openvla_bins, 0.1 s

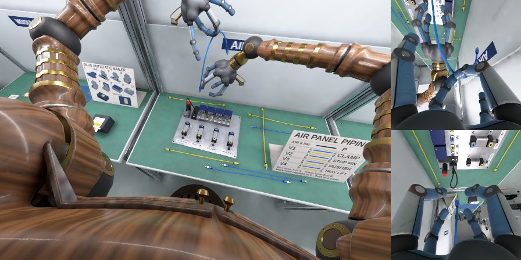R 76 -249 760, -56 31 77, -73 23 -64, 66, tips 0 -42 179, 43 0 179, 0 43 179, -42 0 179. L 84 -419 585, 64 40 66, -45 -49 74, 0, tips 0 9 164, 116 0 177, 0 -8 164, -116 0 177. Base. Camera 871, 0 -50 -86

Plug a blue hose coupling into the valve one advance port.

118 127 131 129 129 127 73 128 130 128 126 128 128 128 127 128 130 128 128 127 128 128 128 128 128 0 128 128 128 128 128 128 128 128 128 128 128 128 128 128 128
